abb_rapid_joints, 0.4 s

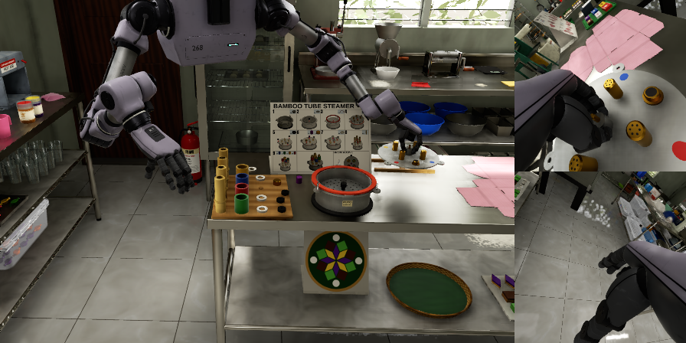R joints 11 30 122 48 -92 -12, 480 -310 332, 0 0 -100, 82 57 0, 96, tips 15 -12 123, 26 105 124, 5 106 125, -16 106 122, -40 102 103. L joints -35 60 82 15 -40 92, 279 716 134, 0 1 -100, -44 -90 -1, 16, tips 15 -32 123, 22 -63 125, 5 -63 124, -12 -43 56, -28 -39 51. Torso joints 625. Base. Camera 1425 -582 806, -79 43 -43, 48 88 0
T_ROB_R: MoveAbsJ [11.5,30.3,122.2,48.0,-92.1,-11.5], vmax, fine, tool0;
T_ROB_R: g_MoveTo 96.0;
T_ROB_R: Set_thumb [15.0,-12.0,123.1];
T_ROB_R: Set_index [25.9,105.5,124.4];
T_ROB_R: Set_middle [5.0,106.2,125.3];
T_ROB_R: Set_ring [-16.1,106.2,121.7];
T_ROB_R: Set_little [-39.7,102.0,103.2];
T_ROB_L: MoveAbsJ [-35.1,60.5,82.4,14.5,-40.1,92.1], vmax, fine, tool0;
T_ROB_L: g_MoveTo 15.5;
T_ROB_L: Set_thumb [15.1,-32.2,123.5];
T_ROB_L: Set_index [21.9,-62.7,124.6];
T_ROB_L: Set_middle [5.0,-62.7,124.4];
T_ROB_L: Set_ring [-11.7,-42.5,55.9];
T_ROB_L: Set_little [-27.5,-39.2,51.0];
Set_torso [625.4];
Set_base [0.0,0.0,0.0];

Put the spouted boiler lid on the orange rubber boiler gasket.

T_ROB_R: MoveAbsJ [11.5,30.1,122.2,47.8,-92.2,-11.6], vmax, fine, tool0;
T_ROB_R: Set_thumb [15.0,-11.9,123.1];
T_ROB_R: Set_index [25.9,105.4,124.4];
T_ROB_R: Set_ring [-16.1,106.2,121.8];
T_ROB_L: MoveAbsJ [-47.1,66.6,102.7,6.7,-51.6,110.9], vmax, fine, tool0;
T_ROB_L: g_MoveTo 0.7;
T_ROB_L: Set_thumb [18.1,-57.3,112.9];
T_ROB_L: Set_index [20.9,-49.8,119.9];
T_ROB_L: Set_middle [5.0,-50.5,118.6];
T_ROB_L: Set_ring [-11.6,-42.6,55.8];
T_ROB_L: Set_little [-27.3,-39.3,51.0];
Set_base [0.2,0.0,0.0];
